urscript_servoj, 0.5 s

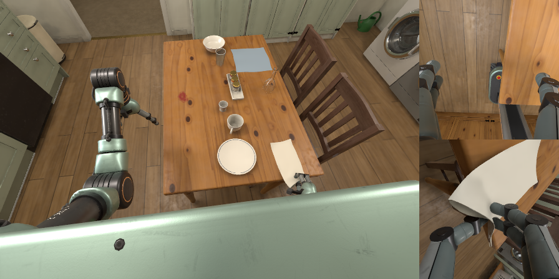R joints -48 29 102 -37 -21 74, 278 -431 775, 68 -23 -70, 68 -16 71, 0, tips 0 -8 144, 12 9 145, -12 8 145. L joints 27 0 86 0 -113 90, 544 237 950, 0 0 -100, 0 -100 0, 126, tips 0 75 145, 12 -74 147, -12 -74 147. Torso joints 813. Camera 116 -9 1555, 47 -6 -88, -12 -99 0
servoj([-0.8336, 0.5117, 1.7802, -0.6431, -0.3639, 1.2959]) # right
rq_move(255) # right
set_thumb([0.000, -0.008, 0.144]) # right
set_index([0.012, 0.009, 0.145]) # right
set_middle([-0.012, 0.008, 0.145]) # right
servoj([0.4677, -0.0003, 1.5036, -0.0014, -1.9720, 1.5701]) # left
rq_move(0) # left
set_thumb([0.000, 0.075, 0.145]) # left
set_index([0.012, -0.074, 0.147]) # left
set_middle([-0.012, -0.074, 0.147]) # left
set_torso([0.813])

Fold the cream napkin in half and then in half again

servoj([-0.7546, 0.6350, 1.9413, 0.0283, -0.7874, 0.7282]) # right
set_thumb([0.000, -0.004, 0.142]) # right
set_index([0.012, 0.004, 0.144]) # right
set_middle([-0.012, 0.005, 0.144]) # right
